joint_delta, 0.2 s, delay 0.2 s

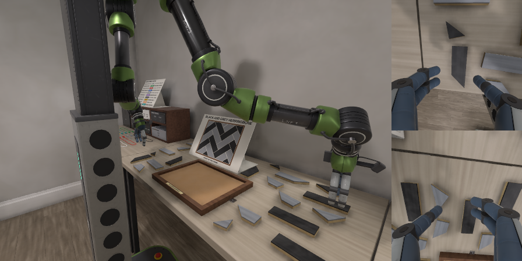R joints 55 18 62 40 -70 99, 426 -601 919, 0 0 -100, -97 -26 0, 51, tips 0 -35 146, 12 33 147, -12 33 147. L joints 65 -27 109 18 -112 27, 180 354 920, 5 11 -99, 2 -99 -11, 59, tips 0 39 145, 12 -38 146, -12 -38 146. Torso joints 843. Base. Camera -210 -751 1235, 58 79 -21, 80 -60 -1

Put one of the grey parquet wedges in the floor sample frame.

R502499502502499498501t500500500i500500500m500500500 L502499501499500497501t500500500i500500500m500500500 B517502520
